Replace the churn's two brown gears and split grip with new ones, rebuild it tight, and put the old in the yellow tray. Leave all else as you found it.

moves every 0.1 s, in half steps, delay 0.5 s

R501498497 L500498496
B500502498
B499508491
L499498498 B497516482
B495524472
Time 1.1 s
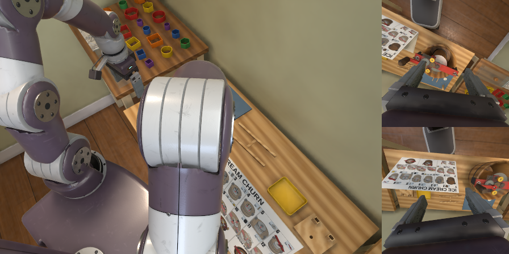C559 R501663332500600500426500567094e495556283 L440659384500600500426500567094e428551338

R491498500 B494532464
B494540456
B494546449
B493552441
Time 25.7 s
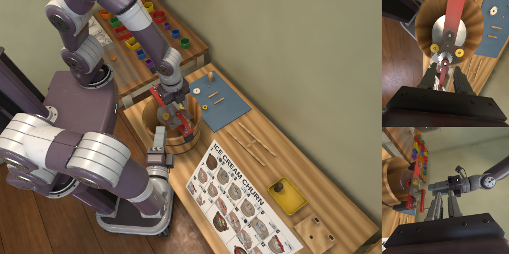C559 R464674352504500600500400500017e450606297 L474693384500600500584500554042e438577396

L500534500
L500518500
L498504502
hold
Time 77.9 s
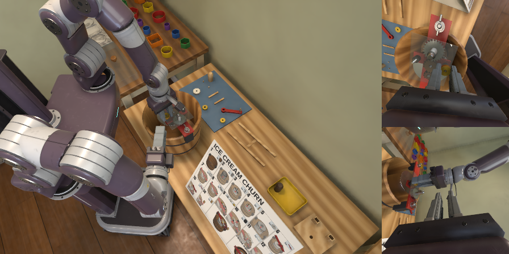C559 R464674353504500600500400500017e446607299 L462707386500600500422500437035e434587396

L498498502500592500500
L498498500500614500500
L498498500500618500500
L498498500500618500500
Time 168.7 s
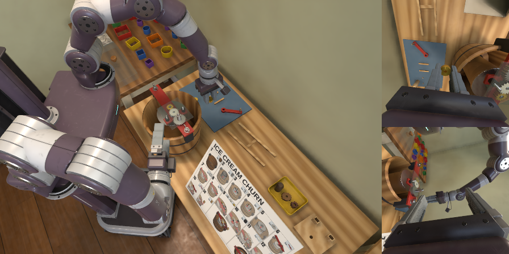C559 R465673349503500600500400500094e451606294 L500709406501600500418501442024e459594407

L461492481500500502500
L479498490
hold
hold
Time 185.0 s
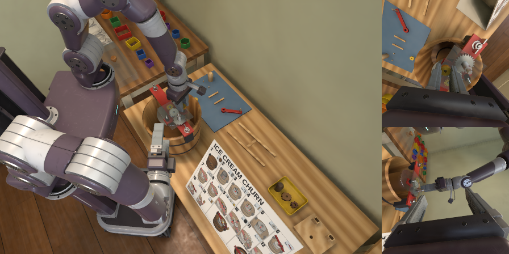C559 R465673348504500600500400500094e451606294 L477707396500600500430500428023e448586401

L500500500500614500500
L500500500500612500500
L500500500500612500500
L500500500500612500500
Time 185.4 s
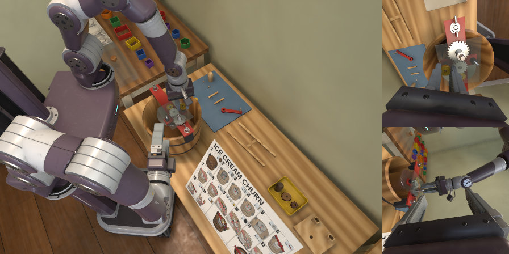C559 R465673348504500600500400500094e451606294 L477707396500600500400500500023e448586401

L500500500500610500500
L500500500500612500500
L500500500500614500500
L500500500500614500500
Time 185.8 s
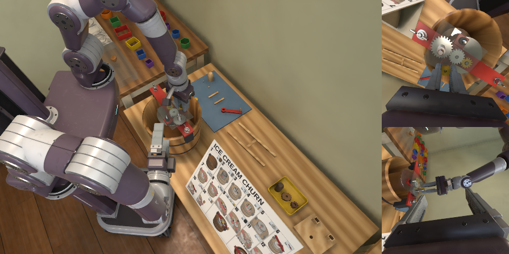C559 R465673349504500600500400500094e451606294 L477707396500600500434500575023e448586400

L500500500500612500500
L500500500500612500500
L500500500500612500500
L500500500500614500500
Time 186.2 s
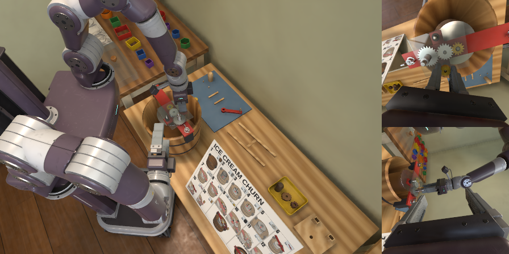C559 R465673349504500600500400500094e451606294 L477707396500600500511500599023e448586400

L500500500500612500500
L500500500500612500500
L500500500500612500500
L500500500500612500500
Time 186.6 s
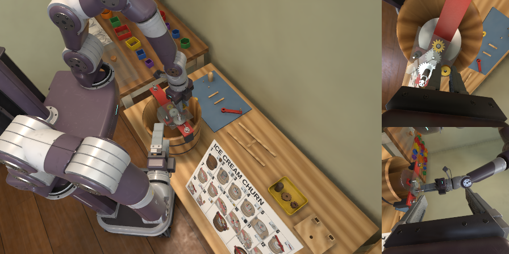C559 R465673349504500600500400500094e451606294 L477707396500600500581500558023e448586401

L500500500500612500500
L500500500500614500500
L500500500500612500500
L500500500500604500500
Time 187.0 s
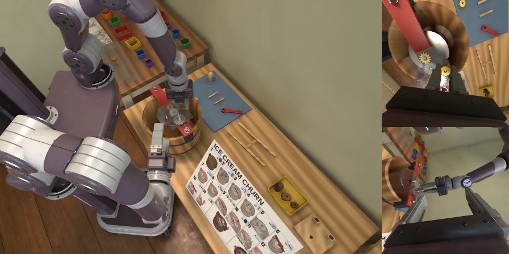C559 R465673349504500600500400500094e451606294 L477707396500600500598500479023e448586401

L500500500500566500500
L500500500500524500500
hold
hold
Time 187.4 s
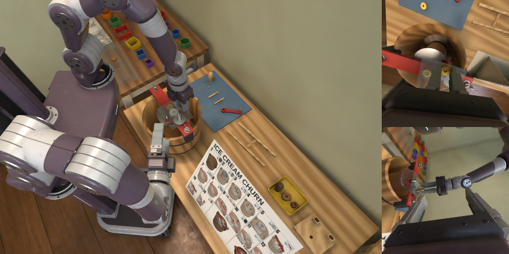C559 R465673349504500600500400500094e451606294 L477707396500600500550500414023e449586401

L500500500500500500514
L500500500500500500512
hold
hold
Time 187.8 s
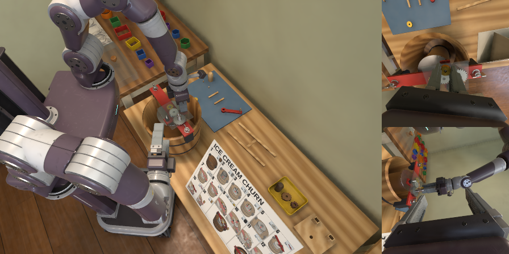C559 R465673349504500600500400500094e451606294 L477707396500600500523500403023e449586401

L496498501500492500500
L496498501500454498500
L496500501500412498500
L498500500500394500500
L500498500500388500500
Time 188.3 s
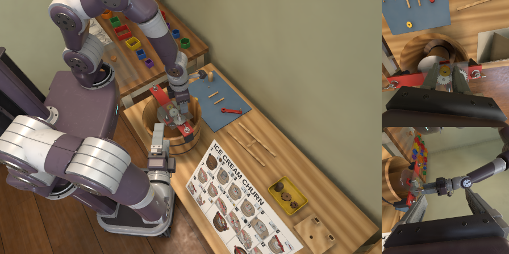C559 R466673348504500600500400500094e451606294 L478707396500600500523500403035e449586400

L500498500500388500500
L498498502500388500500
L496498501500390500500
L496498499500390500500
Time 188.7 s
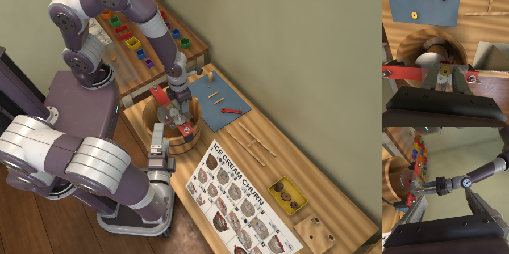C559 R465673349504500600500400500094e451606294 L477707396500600500562500422035e449586400

L498498500500390500500
L500498500500388500500
L500498502500388500500
L498500502500388500500
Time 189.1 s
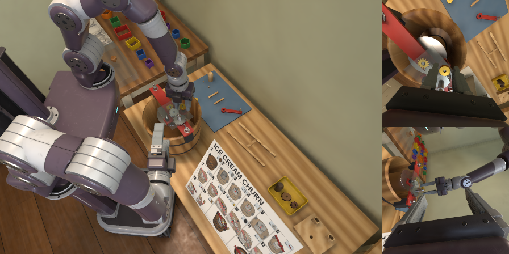C559 R465673349504500600500400500094e451606294 L477707396500600500600500494035e448586400

L498500502500390500500
L498498500500390500500
L498498500500390500500
L498498500500388498500
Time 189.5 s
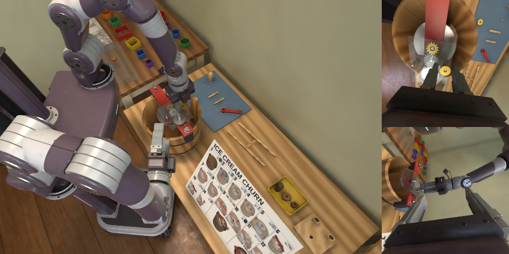C559 R465673348504500600500400500094e451606294 L477707396500600500572500570035e449586400

L498498502500390498500
L498498502498390500500
L498498502498390500500
L498498500500388500500
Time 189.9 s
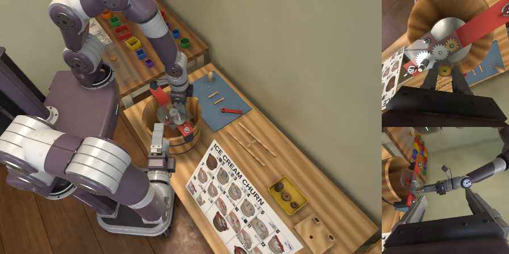C559 R465673349504500600500400500094e451606294 L477707396500600500496500600035e449586400

L498498500500388500500
L498500500500388500500
L498500500500388500500
L498500500500388498500
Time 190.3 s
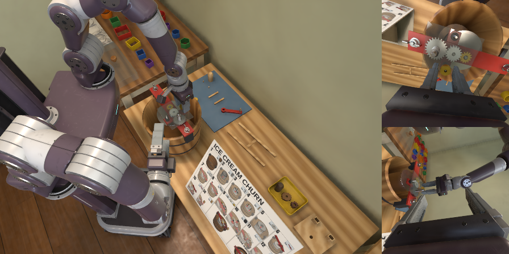C559 R465673348504500600500400500094e451606294 L477707396500600500424500565035e448586401

L498498502500388498500
L498498502500396500500
L498498500500436500500
hold
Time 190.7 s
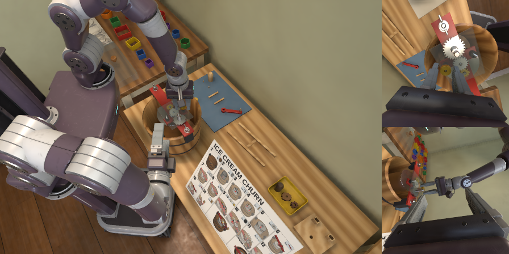C559 R465673348504500600500400500094e451606294 L477707396499600500401499487035e449586401

hold
L498500502500500500500
L498500502500500500465
hold
